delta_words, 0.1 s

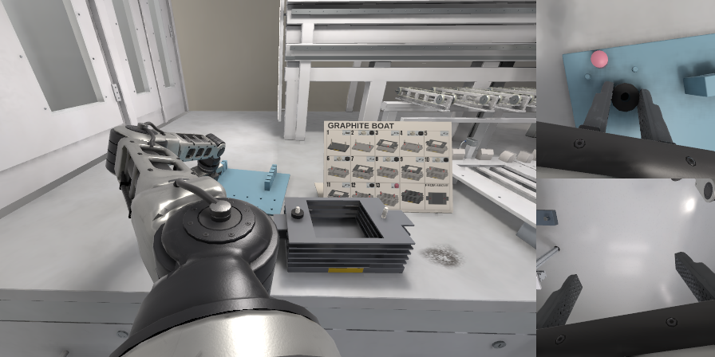R 244 237 -603, 0 100 0, -23 0 97, 110. L -244 408 678, -36 90 24, 54 0 84, 30. Base. Head 77 28. Camera 1260, 0 47 88, 100 0 0

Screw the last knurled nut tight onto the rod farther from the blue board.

L up 11 close 10 B500500500 E499500
